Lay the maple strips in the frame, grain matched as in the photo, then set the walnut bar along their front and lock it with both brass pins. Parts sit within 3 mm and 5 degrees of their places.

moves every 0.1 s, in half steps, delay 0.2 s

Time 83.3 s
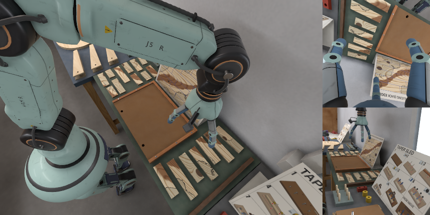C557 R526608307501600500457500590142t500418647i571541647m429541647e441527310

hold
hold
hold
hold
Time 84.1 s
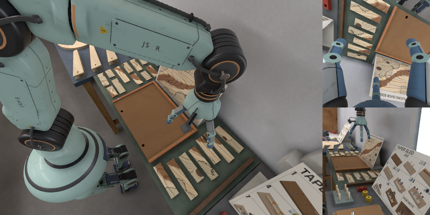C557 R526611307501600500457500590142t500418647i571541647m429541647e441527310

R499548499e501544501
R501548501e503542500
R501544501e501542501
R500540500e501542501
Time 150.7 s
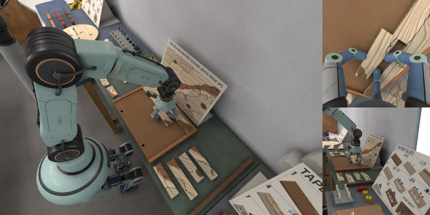C557 R502668349495600500583504555043t500468633i523516632m477515631e440557320

R500492500504500493500t500496506i504502502m496502503
R500490500507502487500t500495506i508504506m493504507
R499490499509502483500t500499501i507503506m494503506
R500492500509500483500t500500499i505501504m495501504
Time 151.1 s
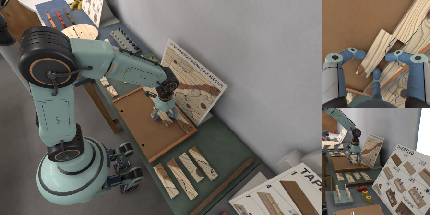C557 R503667349501600503583498555051t500464638i526518634m473517634e436555318

R504494502506500486500t500500499
R513496507503500492500t500501500i502499501
R518500513t500501500
R525500518t500501500
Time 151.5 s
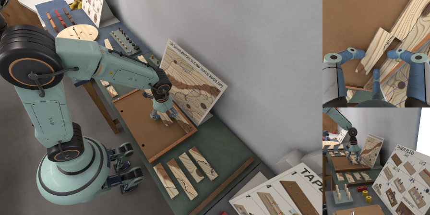C557 R504665350511599508583487555057t500464638i532518638m469518638e432553316

R528500518t500498501
R518500510t500498501
hold
R497496497500500500500
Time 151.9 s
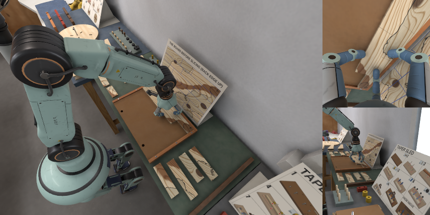C557 R509665353510599508583487555058t500463638i532518639m469518638e436555318

R490490496
R482478501
R470470512499496501500
R443474530499478501500
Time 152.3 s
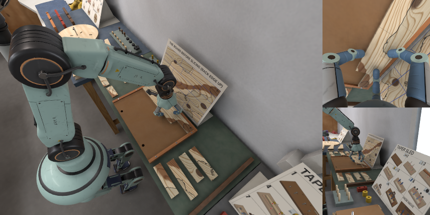C557 R506662353510599508583487555058t500463639i532518639m469518638e433554317

R418484542500456503500
R414490546498430504500
R423496541496410504500
R428500538494400503500
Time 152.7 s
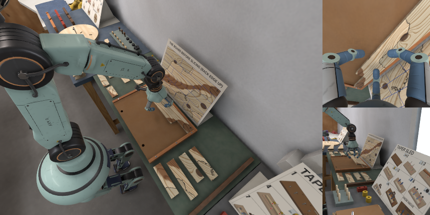C557 R491659361507599509562489577058t500463639i532518639m468518638e425551314

R430500534496400501500
R428500532496400501500
R428498532496398501500
R431498529494400500500
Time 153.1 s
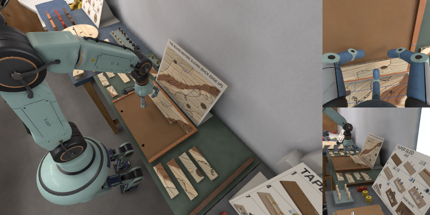C557 R474659369500600506483494598058t500463639i532518639m468518638e423550312

R431500529496400498500
R433500528496400498500
R433500525497400497500
R434500524497400497500
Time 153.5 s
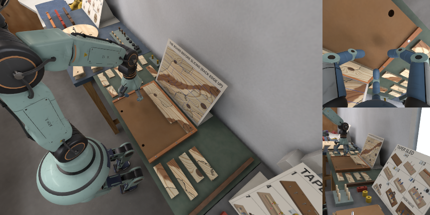C557 R459659375499600501420499560058t500463639i532518639m468518638e422550311

R436500522499400496500
R436500522500400497500
R434500524500402497500
R429504529502410496500
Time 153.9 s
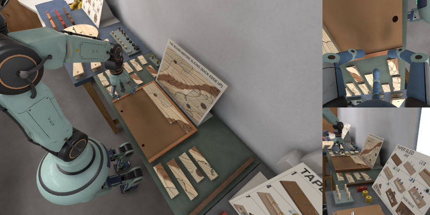C557 R446659380502600501400502498058t500463639i532518639m468518638e421550309

R421510536503420497500
R426522535503450500500
R440534530501480501500
R466538519
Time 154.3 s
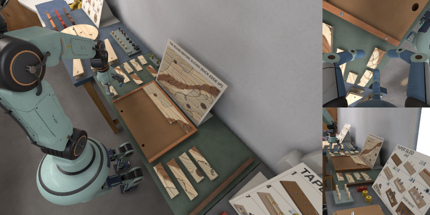C557 R429662387504600503418506444058t500463639i532518639m468518638e422550312

R489534505
R499520499
hold
hold
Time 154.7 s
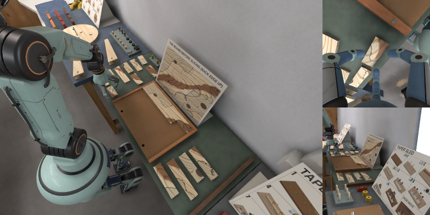C557 R426668389504600503418505443058t500463639i532518639m468518638e423551318

hold
hold
R501508501
R501516501500500497500
R500520500
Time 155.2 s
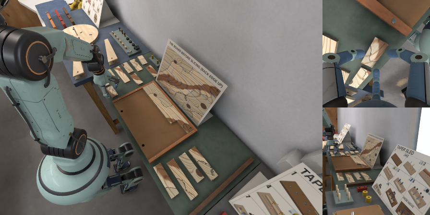C557 R426668389504600504418505443058t500463639i532518639m468518638e423551318

R499518499
R500512500
R500508500
hold
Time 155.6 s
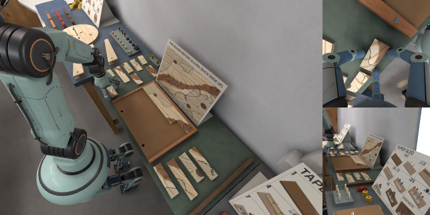C557 R426672389505600504418506443058t500463639i532518638m468518638e423552321

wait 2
R500506500t500509496i490495495m510495495
R500510500t500505498i497499499m503499499
R501512501t500505498i494497498m505497498
R501508499t500502499i497498500m502498500
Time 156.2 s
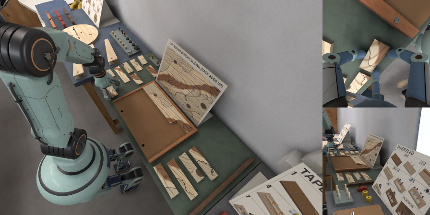C557 R426673389505600504418506443048t500467636i527516635m474516635e424552322

R500510500t500503498i497498499m503498499
Ri497498499m503498499
Rt500504497m503498498
Rt500507495i495496496m505496496
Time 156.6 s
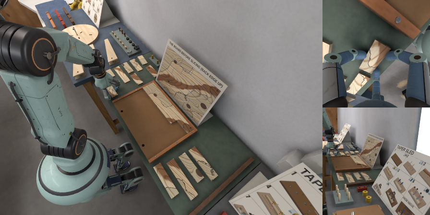C557 R426673389505600504418506443046t500467636i526515634m474516634e424552322

R501504499
R501500501
R501494501
R500488500
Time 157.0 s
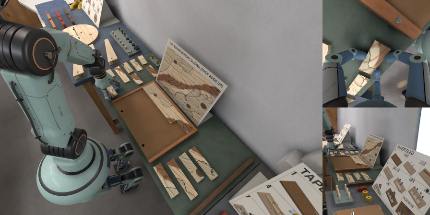C557 R426673389505600503418506443043t500468633i523516632m477516632e424552322

R500482500
R500476500
R500474500
R500476500
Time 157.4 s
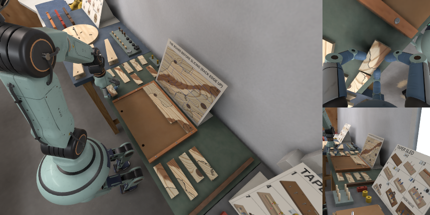C557 R426670389505600504418506443043t500468633i523515632m477516632e423552320

R500486500
hold
hold
R503488497
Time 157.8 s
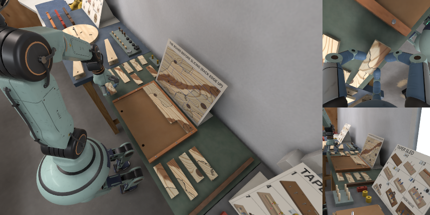C557 R426667389505600504418506443043t500468633i523515632m477516632e423551317

R512476492
R533474474500504500500
R558478456500512500500
R575486445501534501500
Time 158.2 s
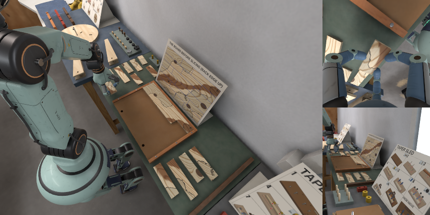C557 R429663386505600504417506444043t500468633i523515632m477516632e423551313

R583494443501560501500
R578498448500580500500
R570498455501590499500
R568498458501592499500
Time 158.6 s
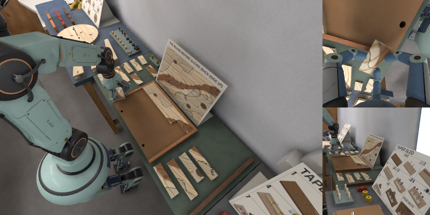C557 R448661374505600503401505489043t500468633i523516632m477516632e419550305

R568498458501594499500
R569500459503594497500i498495499m502495499
R570500458502596496500
R572500457502594496500
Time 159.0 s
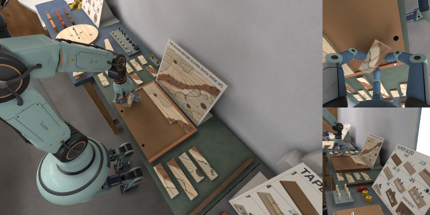C557 R460660366506600502412504547043t500468633i523515632m477516632e417549304

R572500457500594497500
R573500455500594497500
R575502454499594496500
R573502452499594496500
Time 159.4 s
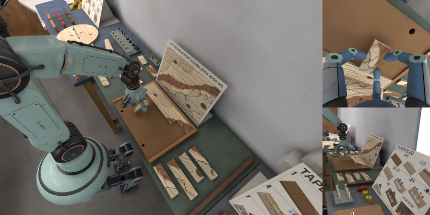C557 R476660356507600499463504593043t500468633i523515632m477515632e418550308

R573502452499594496500
R572502451499594496500
R575502448496594496500
R576500444496590496500
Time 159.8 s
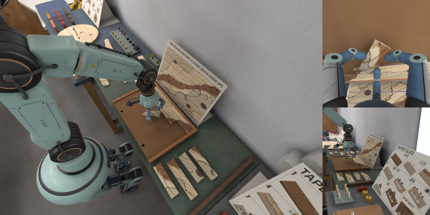C557 R492661345506600494532504595043t500468633i523515632m477515632e424551313

R582502441497584497500
R582504438497560497500
R581510440497536497500
R563516453499518499500
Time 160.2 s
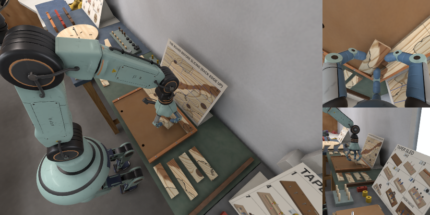C557 R509661333502599490579505561043t500468633i523515632m477515632e436555316

R539520471
R516518488t500506498i499495498m501495498
R506512497
R500510500
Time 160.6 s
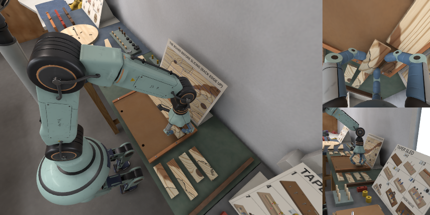C557 R518665325501599489584505555043t500468633i523515632m477515632e444558317

R500510500
R499510501
R498510504
R496506507
